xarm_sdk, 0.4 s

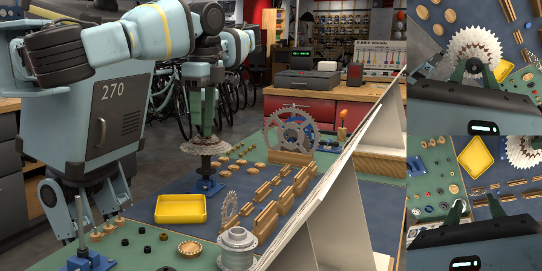R 440 -160 264, 0 0 -100, 0 100 0, 56. L 352 28 180, 0 0 -100, 60 -80 0, 37. Camera 833 -931 451, -44 86 -26, 89 45 0
right.set_servo_cartesian([439.6, -159.6, 263.8, 180.0, -0.1, -179.9])
right.set_gripper_position(431)
left.set_servo_cartesian([352.2, 27.5, 179.9, -179.9, 0.2, 37.1])
left.set_gripper_position(289)

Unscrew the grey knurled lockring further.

right.set_servo_cartesian([439.4, -159.3, 262.7, 180.0, -0.2, -179.9])
left.set_servo_cartesian([352.3, 27.5, 181.0, -179.8, 0.3, 86.4])
left.set_gripper_position(211)
